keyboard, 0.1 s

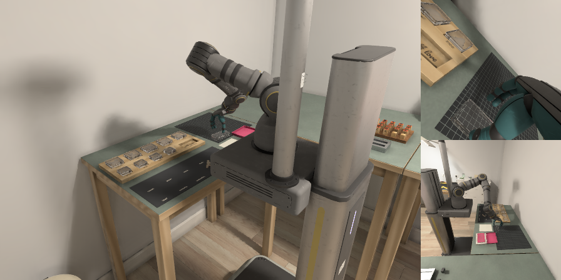R 24 536 1222, 0 100 3, -67 -2 74, 51, tips 13 7 105, 17 71 106, 3 71 105. Base. Camera 584, -1 44 90, 100 2 0

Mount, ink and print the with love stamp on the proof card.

> d1
